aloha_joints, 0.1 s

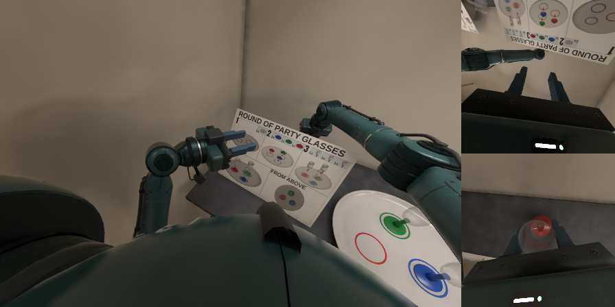R joints 74 13 -87 30 75 -58 21, 700 -207 102, 34 0 -94, 0 -100 0, 53. L joints -3 -2 -6 141 46 -72 149, 401 46 313, 63 -75 -18, 77 64 0, 44. Torso joints 476. Base. Camera 105 18 600, 64 15 -76, 23 -97 0
[-0.048, -0.031, -0.104, 2.457, 0.798, -1.249, 2.604, 0.40, 1.297, 0.223, -1.515, 0.529, 1.312, -1.009, 0.365, 0.49, 0.476, 0.000, 0.000, 0.000]

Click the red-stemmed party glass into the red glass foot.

[-0.047, -0.032, -0.104, 2.458, 0.798, -1.249, 2.605, 0.40, 1.313, 0.245, -1.514, 0.575, 1.305, -1.032, 0.387, 0.41, 0.476, 0.000, 0.000, 0.000]
